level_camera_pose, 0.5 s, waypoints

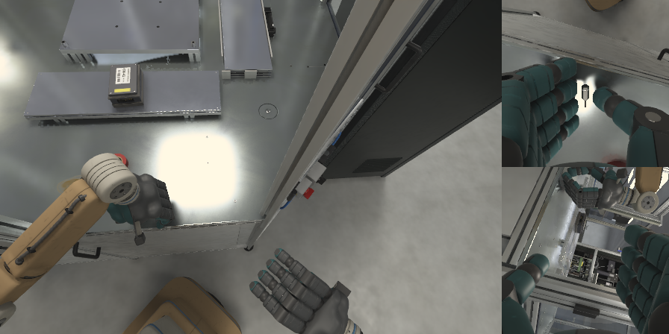R 103 612 12, -76 8 64, -22 -97 -13, 95, tips 0 -62 181, 43 58 184, 14 58 184, -14 58 184, -43 58 184. L -242 715 171, -2 100 -1, -93 -3 -37, 19, tips 0 24 180, 43 -21 183, 14 -21 183, -14 -21 183, -43 -21 183. Camera 745, 7 91 41, 100 -8 0
R526653253424508564478403487095t500500500i500500500m500500500r500500500l500500500 L439679293498600499407497463019t500500500i500500500m500500500r500500500l500500500

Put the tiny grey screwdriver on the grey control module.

L440680293497600498415496447010t500496500i500502500m500502500r500502500l500502500
